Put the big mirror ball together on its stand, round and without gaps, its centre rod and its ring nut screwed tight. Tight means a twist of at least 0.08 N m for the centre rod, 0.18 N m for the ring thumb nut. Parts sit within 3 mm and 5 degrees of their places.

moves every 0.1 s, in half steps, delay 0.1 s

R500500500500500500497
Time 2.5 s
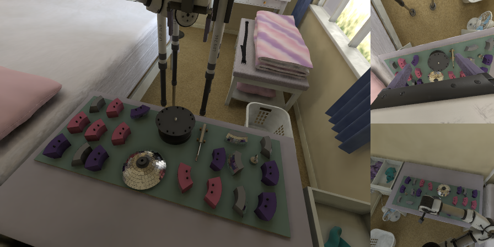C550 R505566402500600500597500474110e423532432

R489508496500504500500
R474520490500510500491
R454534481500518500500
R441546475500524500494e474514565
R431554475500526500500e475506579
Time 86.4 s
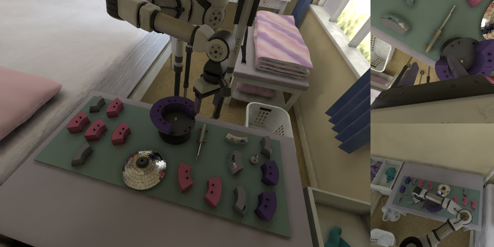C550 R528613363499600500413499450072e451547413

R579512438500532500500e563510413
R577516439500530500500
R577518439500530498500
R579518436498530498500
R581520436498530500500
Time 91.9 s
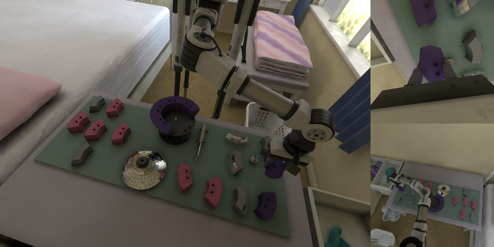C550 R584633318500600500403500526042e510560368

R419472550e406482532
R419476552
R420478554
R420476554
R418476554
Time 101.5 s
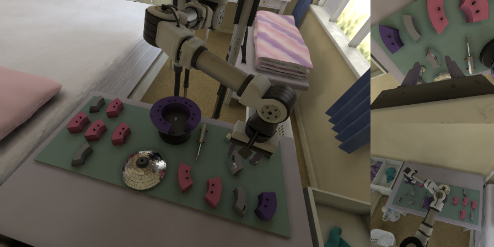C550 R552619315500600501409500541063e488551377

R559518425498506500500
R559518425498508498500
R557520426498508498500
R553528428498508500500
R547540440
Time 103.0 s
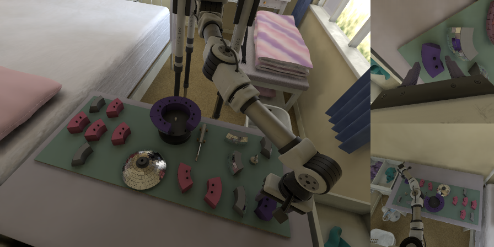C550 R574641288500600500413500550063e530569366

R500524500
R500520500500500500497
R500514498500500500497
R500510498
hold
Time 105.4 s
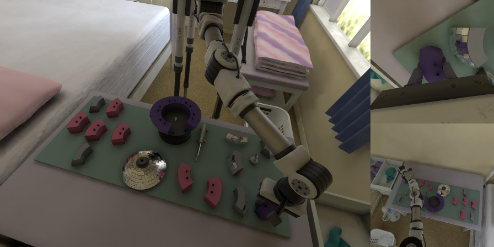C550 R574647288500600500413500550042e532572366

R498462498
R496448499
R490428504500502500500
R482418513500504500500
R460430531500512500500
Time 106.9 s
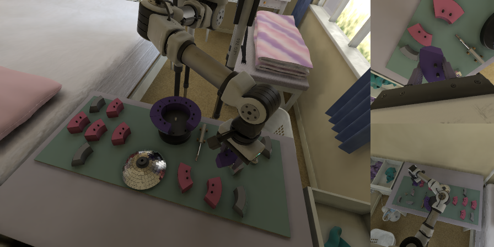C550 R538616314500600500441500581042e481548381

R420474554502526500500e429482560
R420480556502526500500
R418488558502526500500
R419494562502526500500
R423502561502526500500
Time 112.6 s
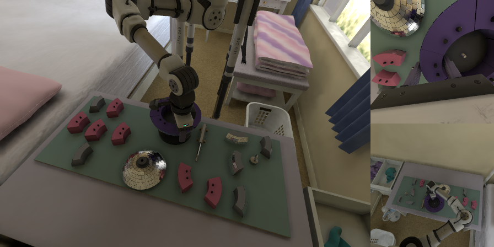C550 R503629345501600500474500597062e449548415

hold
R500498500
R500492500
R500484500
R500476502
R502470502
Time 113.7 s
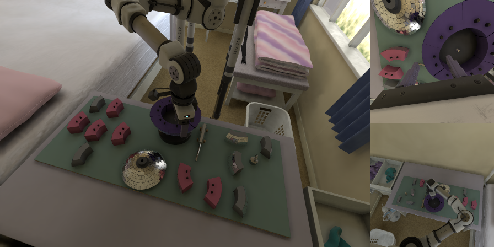C550 R503618345501600500474500597068e450542417

R500496500
hold
hold
R508496489498492500500
R516490475498482500505
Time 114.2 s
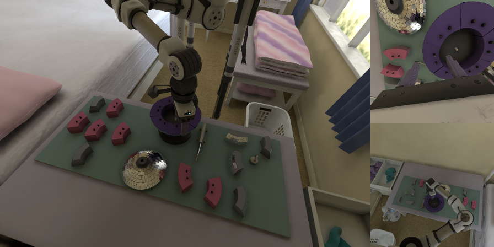C550 R503617345501600500474500597068e450541417

R526490459500472500500
R530492450500466500503
R534494446500464500500
R534496446500464500500
R534502448500464500500
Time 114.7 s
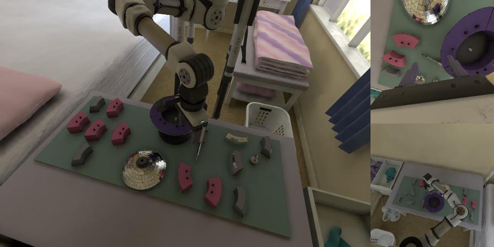C550 R510614334501600500450500586071e455543407

R534506446498464500500
R537512443498464500500
R539516443498464500500
R540522445500464500504
R535524444500464500500
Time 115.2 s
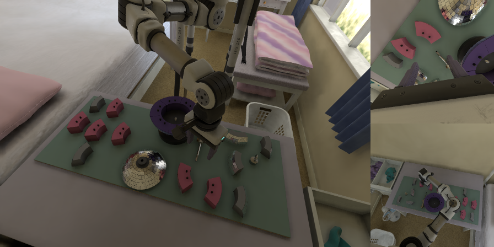C550 R519617320501600500425500566071e465547394

R535526442498464500500
R535526440498464500497
R537526439498464500500
R535526442500466500500
R532534448500470500500
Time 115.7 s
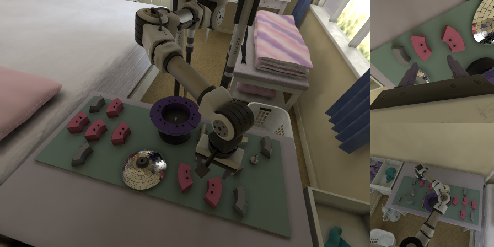C550 R528623305501600500408500539072e478554382

R525542457498474500500
R514546475498484500500
R505540491
R502532500
R500524502
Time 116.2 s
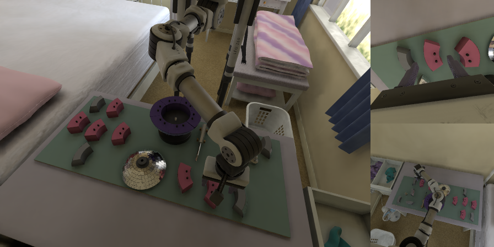C550 R532633298500600501403500525072e488561375

R500526502
R500528502
R500530502
R498530500500500500497
R498530500
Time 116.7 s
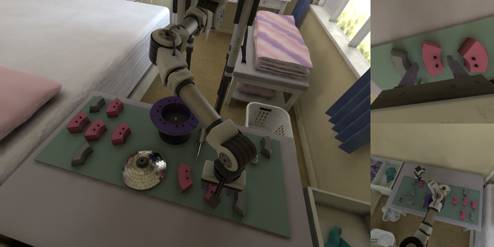C550 R533640299500600500403500525072e488564375

R500528498
R502524498
R502518498500500500497
R500512498
R500508498500500500497
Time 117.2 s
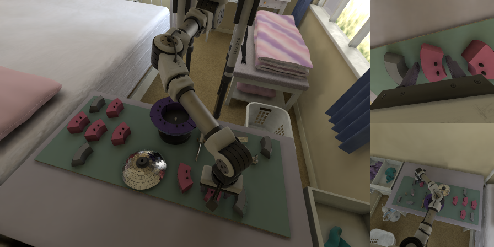C550 R532646298500600501403500525066e489568375

hold
R500502500500500500497
hold
R500500500500500500497
R500500500
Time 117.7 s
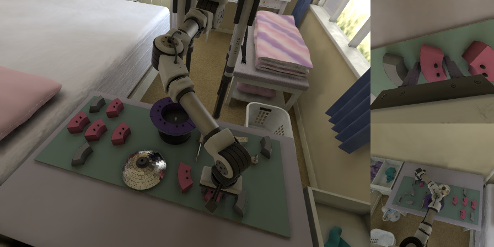C550 R532647298500600501403500525057e490568375

R500500500500500500497
hold
R500500500500500500497
hold
R500500500500500500497
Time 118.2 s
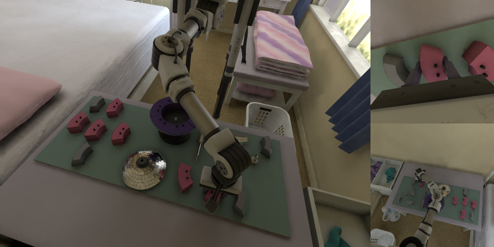C550 R532647298500600501403500525051e490568375

hold
R500500500500500500497
hold
R500500500500500500497
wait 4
R500492500
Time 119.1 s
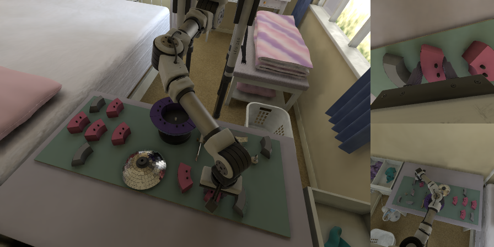C550 R532647298500600501403500525045e490568375

R500482502
R500464500
R500448500
R501428504
R501416516
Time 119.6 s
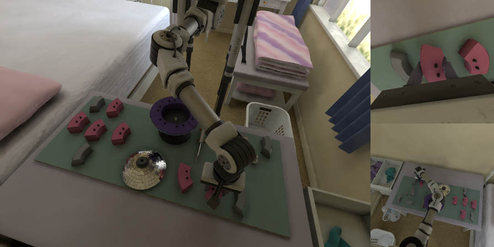C550 R532639298500600500403500525045e489565375

R496416537500494500500
R491428558500486500500
R490440573500482498500
R491444579500484500500
R491446581502484500500
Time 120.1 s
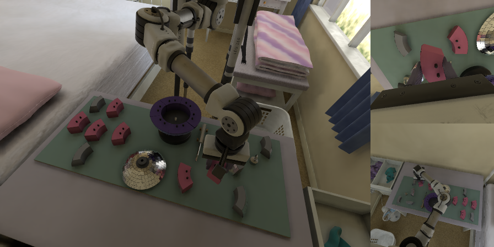C550 R531621310501600500401501517045e478553381

R491446583502484500500
R489452583502482500500e449476549
R487460583502482500500
R488476587502482500500
R491488591502482500500
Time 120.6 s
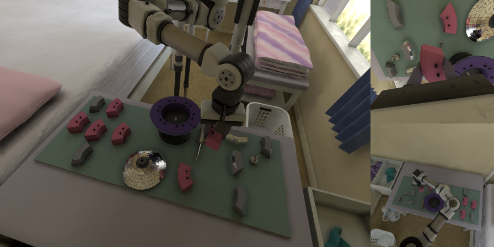C550 R528609331500600500400500502045e465545394

R489494595502480500500
R489496595502480500500
R489498595502480500500
R492500597502480500500
R492504597502480500500
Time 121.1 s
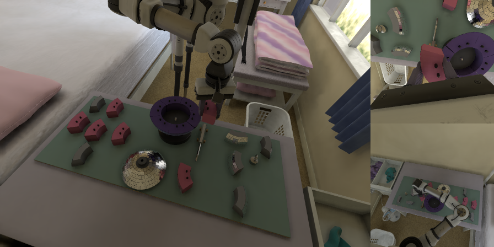C550 R526607355500600500401500485045e455542408

R491506591502482500500
R487514559502486500500
R485522523
R482522501
R481516497
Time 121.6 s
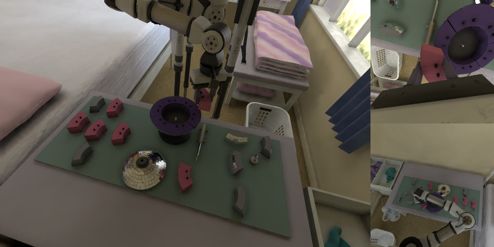C550 R523611370500600501403500474045e448543419

R479508497
R479506495
R481506495
R487506496
R489504498
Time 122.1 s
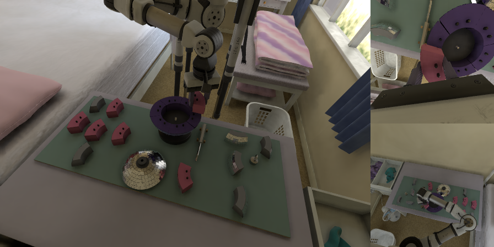C550 R518613369500600501403500474045e446544422

R493504497
R498506498
R502506500500500500497
R500506500
R500506500
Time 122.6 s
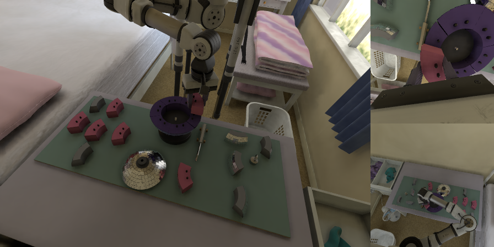C550 R517614368500600501403500474045e446545423

hold
hold
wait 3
R498502500
R498504500498500500500
R498506502
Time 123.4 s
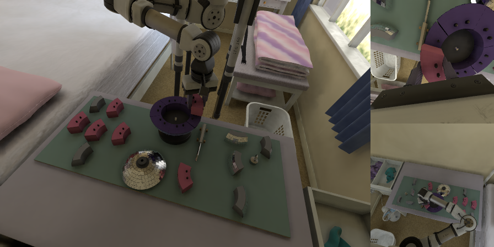C550 R517615368500600501403500474044e446545423

R500506500
R500506500
R500504500
R500504500
R500504498
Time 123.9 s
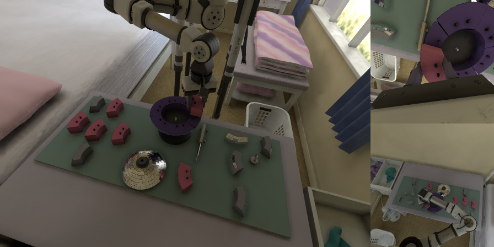C550 R517617368500600500403500474044e446546423

R500506498
R500506500
R500506500
R500506500
R500506500
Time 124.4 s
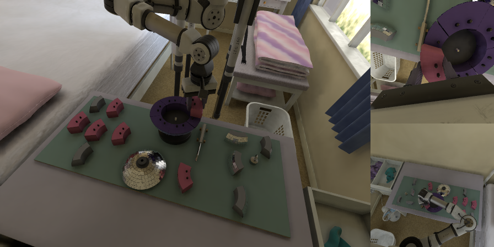C550 R517618368500600500403500474044e446547423

R500504500
R500506500
hold
R500500500
hold
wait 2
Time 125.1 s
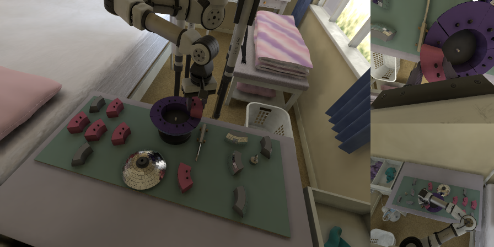C550 R517618368500600500403500474044e446547423

hold
hold
R500500498500500500524
hold
hold
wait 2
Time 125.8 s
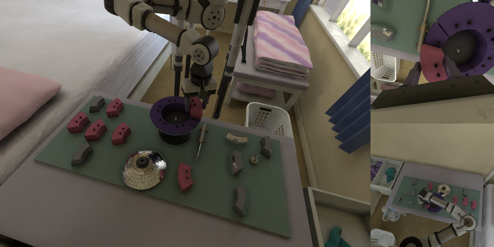C550 R517618368500600500403500474064e446547423

hold
hold
R500492502
R500484502
R500472500
R500466500
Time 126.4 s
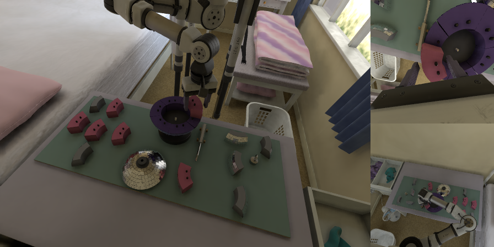C550 R517616368500600500403500474068e446546423

R500462500
R498462502
R500464502
R500468500
R500480500
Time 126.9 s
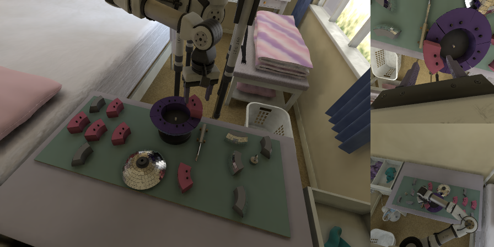C550 R517607368500600500403500474068e446542425

hold
hold
hold
R498496474500502500500
R493492446500504500504
R489492419500508500500
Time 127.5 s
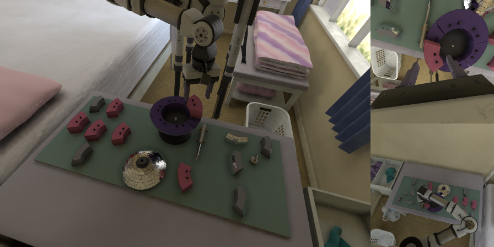C550 R516605367500600500403500475068e447540424

R484496403500510500500
R481494394498510500500
R480492392498510500500
R482494391498510500500
R483506395498510500500
